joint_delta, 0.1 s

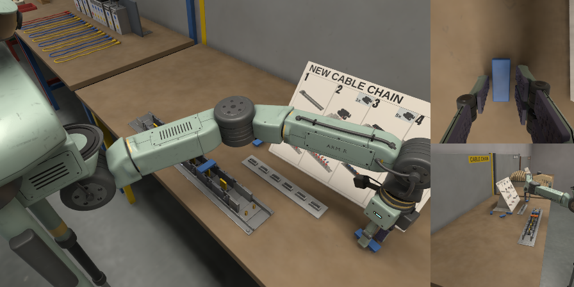R joints 17 99 89 60 -97 -96 22, 663 -483 34, 0 0 -100, 99 -17 0, 32. Torso joints 611. Base. Camera 185 -506 643, 47 57 -67, 75 -66 -4

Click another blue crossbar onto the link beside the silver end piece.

R499498501502502502499469
